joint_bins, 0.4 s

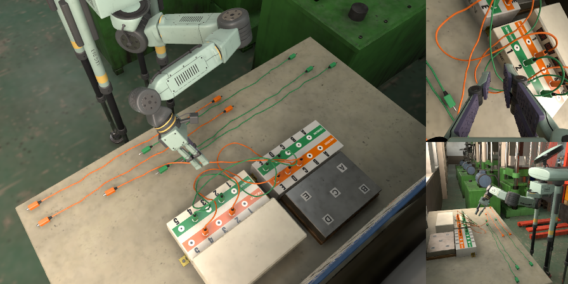R joints -41 106 82 124 -71 -101 34, 715 -85 124, 56 29 -78, 78 -49 38, 21. Torso joints 617. Base. Camera 1114 -344 1009, -41 32 -86, 60 80 1

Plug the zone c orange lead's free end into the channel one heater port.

162 123 120 98 80 127 100 45 130 128 128 128
